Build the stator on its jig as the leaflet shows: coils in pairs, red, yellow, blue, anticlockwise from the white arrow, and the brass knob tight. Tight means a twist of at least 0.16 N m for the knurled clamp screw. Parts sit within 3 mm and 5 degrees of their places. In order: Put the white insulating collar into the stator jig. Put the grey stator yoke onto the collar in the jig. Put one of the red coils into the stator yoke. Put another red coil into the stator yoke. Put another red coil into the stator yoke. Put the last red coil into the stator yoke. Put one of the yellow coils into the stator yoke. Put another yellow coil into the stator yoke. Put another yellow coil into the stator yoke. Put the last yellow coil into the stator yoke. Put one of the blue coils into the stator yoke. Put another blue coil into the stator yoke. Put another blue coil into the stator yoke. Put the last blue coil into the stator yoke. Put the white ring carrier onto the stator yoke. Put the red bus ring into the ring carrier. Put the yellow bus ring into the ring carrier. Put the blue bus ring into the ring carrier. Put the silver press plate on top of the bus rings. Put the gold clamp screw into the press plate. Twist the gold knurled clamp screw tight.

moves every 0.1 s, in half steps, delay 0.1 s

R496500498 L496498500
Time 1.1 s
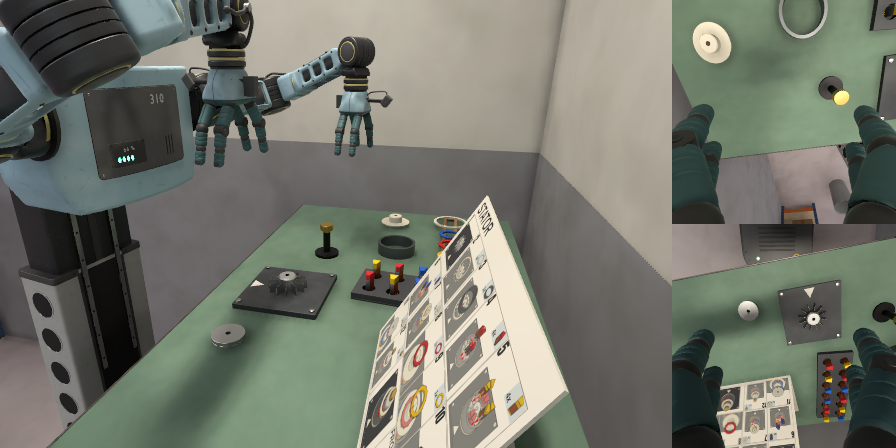C520 R458533436500600500539500592112t519434631i519566631m481566631r481434631e438491364 L514546524500600500461500408112t519566631i519434631m481434631r481566631e456519565

hold
L498500500
L502502502498496500500
R498498500 L504506504496494502500
L507510507494492501500
Re502502502 L509512509492490501500e500514498
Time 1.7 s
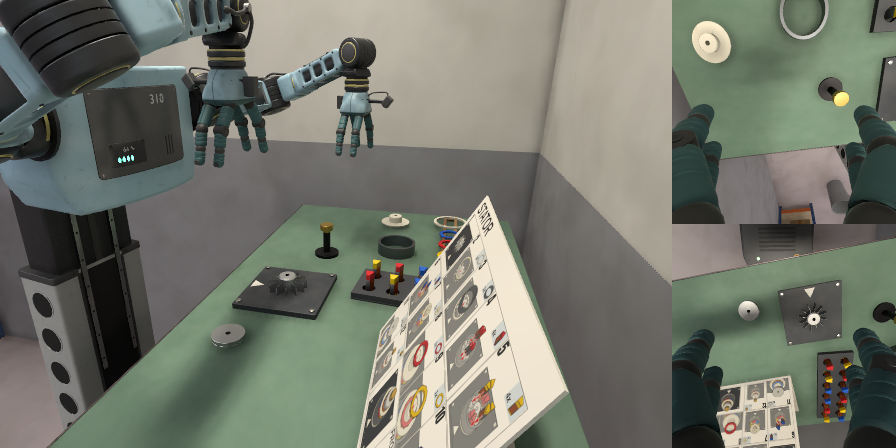C520 R458533436500600500539500592112t519434631i519566631m481566631r481434631e438491364 L514547524499600499462498407112t519566631i519434631m481434631r481566631e456519565

L513516511490488503500e500520498
L517520509488486503500e506524495
L521526510486484505500e504522496
L524532506486484505500e506526495
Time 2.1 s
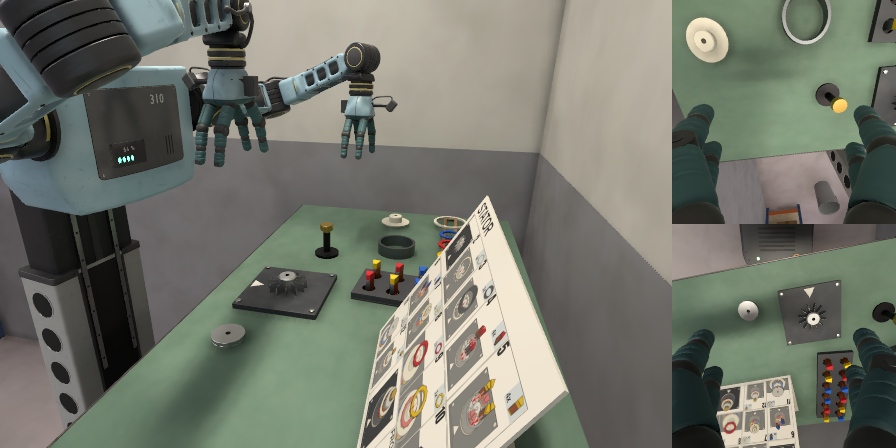C520 R458533436500600500539500592112t519434631i519566631m481566631r481434631e438491364 L517550526497600493469492405112t519566631i519434631m481434631r481566631e456522565

L526536504484482505500e509528493
L528540498484482505500e513534489
L533542493484484505500e519534486
L535544485483486507500e526530482
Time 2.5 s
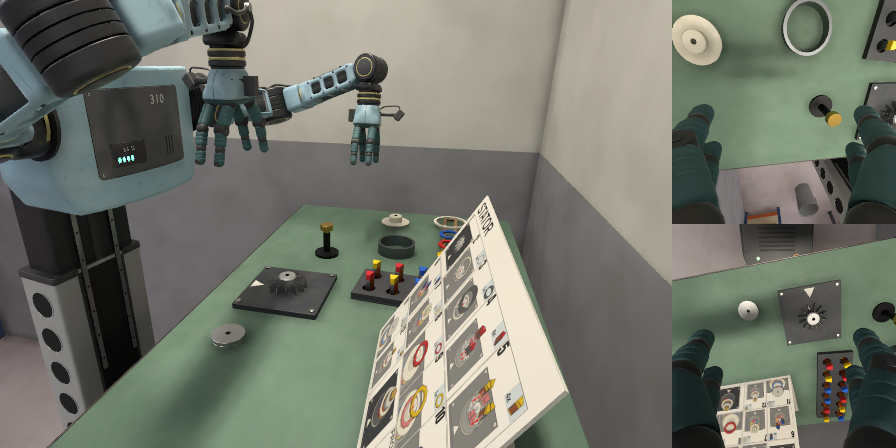C520 R458533436500600500539500592112t519434631i519566631m481566631r481434631e438491364 L521556526495599483478483404112t519566631i519434631m481434631r481566631e457526564

L538546477485488507500e532532477
L543544470485488507500e538526473
L545542464488490505500e543524470
L548538458492492503500e545516468
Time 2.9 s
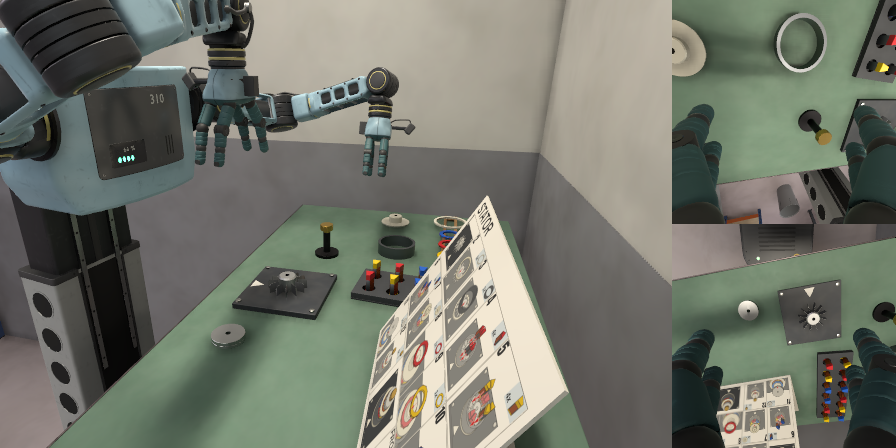C520 R458533436500600500539500592112t519434631i519566631m481566631r481434631e438491364 L528563523492596475486474404112t519566631i519434631m481434631r481566631e461530561

L550532456496494502500e549510464
L552524454e549498464
L554516456502496498500e553488462
L555506463506496497500e551478462
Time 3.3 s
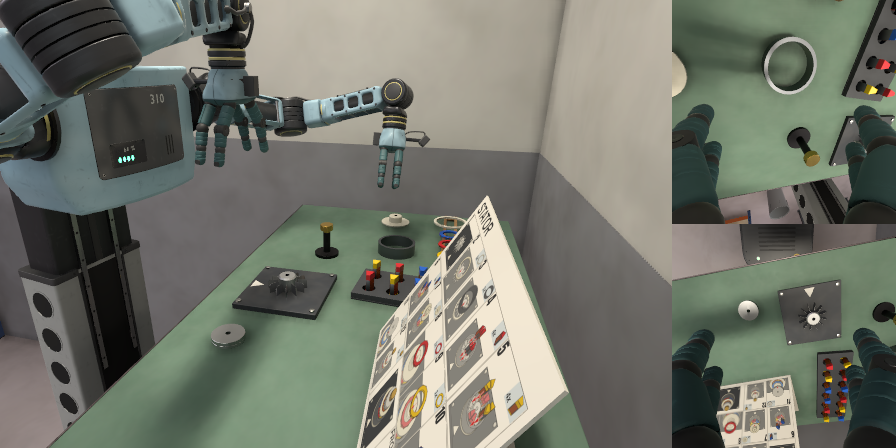C520 R458533436500600500539500592112t519434631i519566631m481566631r481434631e438491364 L536569516490595472490471405112t519566631i519434631m481434631r481566631e469533555

L553498472510498497500e549472462
L552490484514498495500e543462466
L547484496517498493500e539460469
L543478510519496494500e534452473
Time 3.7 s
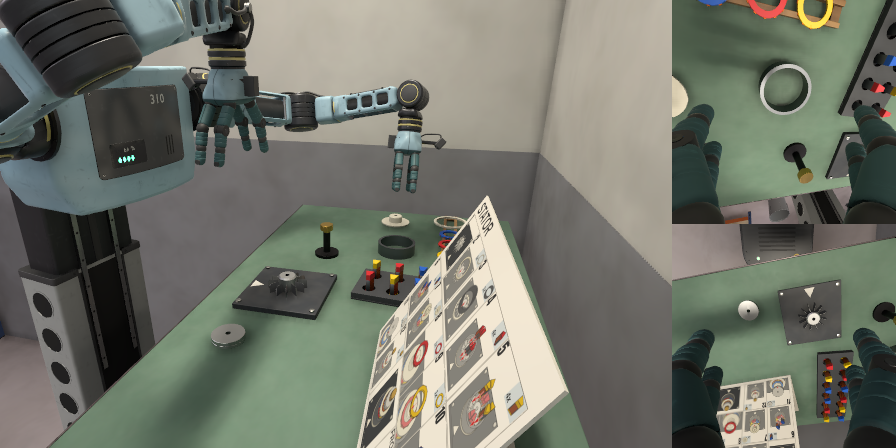C520 R458533436500600500539500592112t519434631i519566631m481566631r481434631e438491364 L545569512492597477491476403112t519566631i519434631m481434631r481566631e477529549

L540474523521496494500e526454476
L535470533521496494500e524450480
L531466539521494494500e517452485
Re500502498 L526464544519492494500e511454487
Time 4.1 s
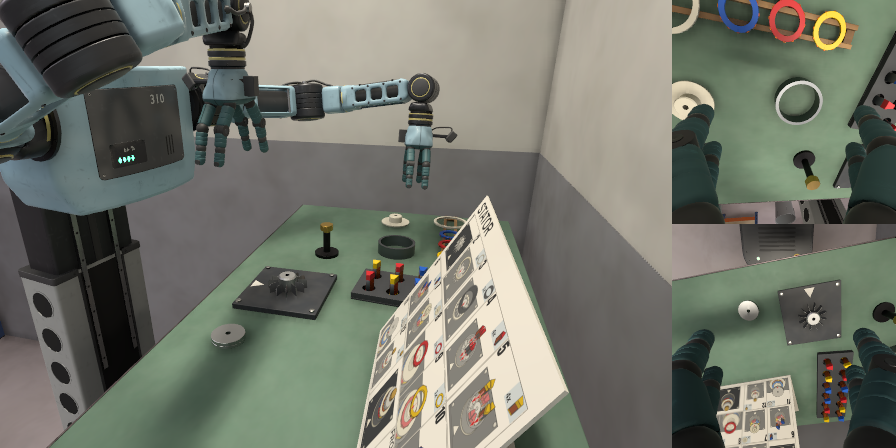C520 R458533436500600500539500592112t519434631i519566631m481566631r481434631e438491364 L551566515494599486492485401112t519566631i519434631m481434631r481566631e482522545

L522462544517492493500e507460489
L518464544515494493500e507464491
L513468537512494495500e507470491
L509474531510494495500e503476494
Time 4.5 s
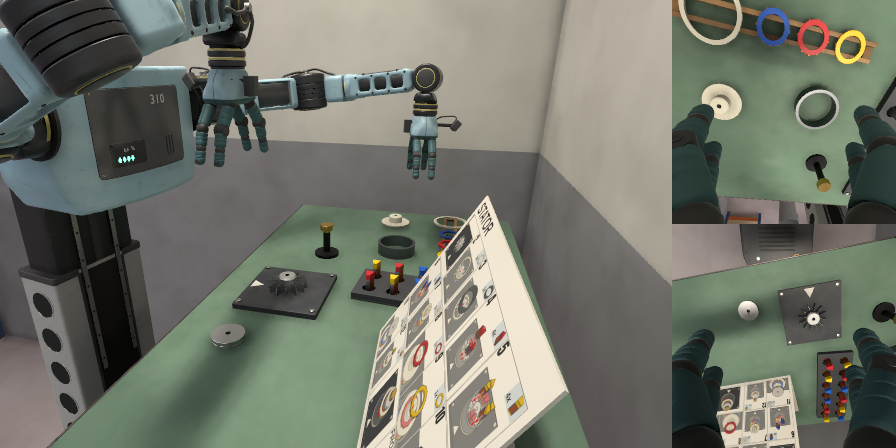C520 R458533436500600500539500592112t519434631i519566631m481566631r481434631e438491364 L556560523498600495495495400112t519566631i519434631m481434631r481566631e483515544

L506480523508496497500
hold
L499492506
hold
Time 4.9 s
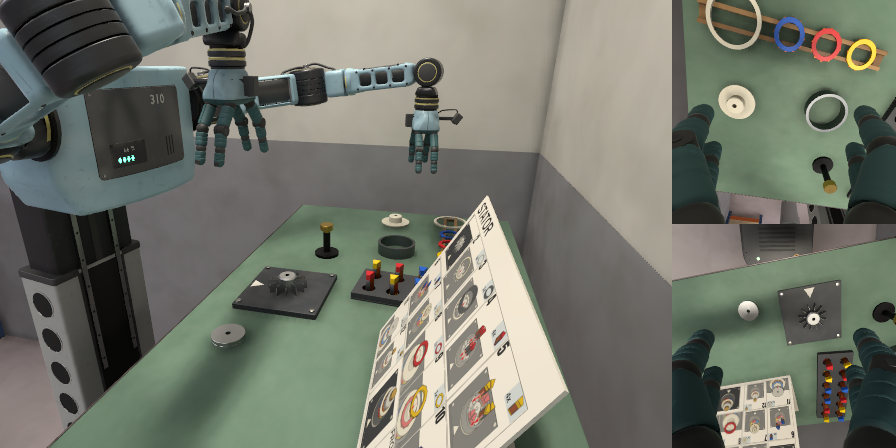C520 R458533436500600500539500592112t519434631i519566631m481566631r481434631e438491364 L557557526500600499498499400112t519566631i519434631m481434631r481566631e483512543

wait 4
L494498497
L492496497
hold
hold
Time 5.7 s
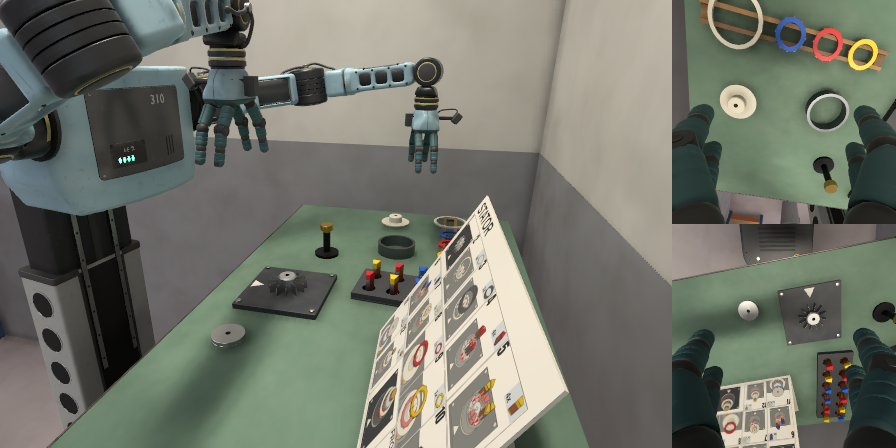C520 R458533436500600500539500592112t519434631i519566631m481566631r481434631e438491364 L557557527500600500498500400112t519566631i519434631m481434631r481566631e483512543

hold
hold
R493500485500506500500
R489498467500512500500
R480496432500524500500
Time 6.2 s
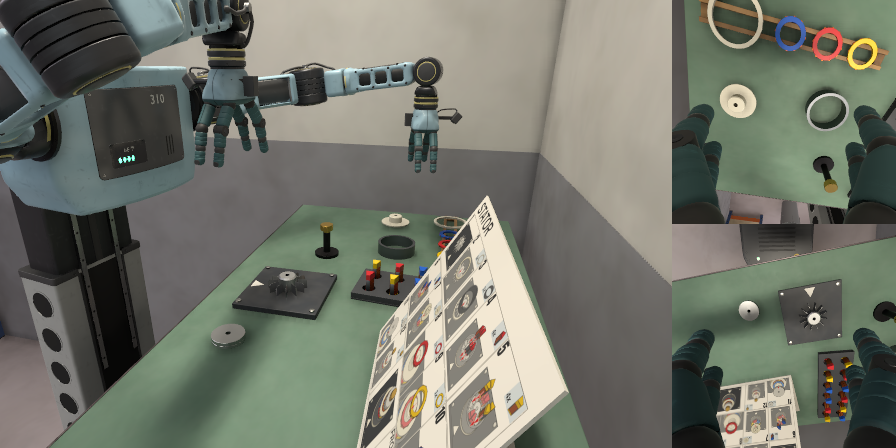C520 R458533436500600500541500591112t519434631i519566631m481566631r481434631e438492363 L557557527500600500498500400112t519566631i519434631m481434631r481566631e483511544

R473496397500536500500
R465494365500548500500e415512388
R459494342500556500500e390516380
R456494328500562500500
